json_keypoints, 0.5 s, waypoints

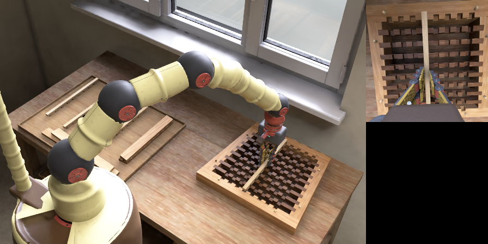R 671 -325 78, 0 0 -100, -3 -100 0, 13. Base. Camera -485 -761 1388, 59 43 -68, 58 -81 0
{"arm": {"points": [671.4, -325.4, 197.7, 671.8, -308.8, 77.7, 670.9, -341.9, 77.7]}, "base": [0.0, 0.0, 0.000]}

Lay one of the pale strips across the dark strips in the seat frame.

{"arm": {"points": [671.6, -325.6, 188.3, 672.0, -311.0, 68.3, 671.2, -340.3, 68.3]}, "base": [0.0, -0.1, 0.000]}
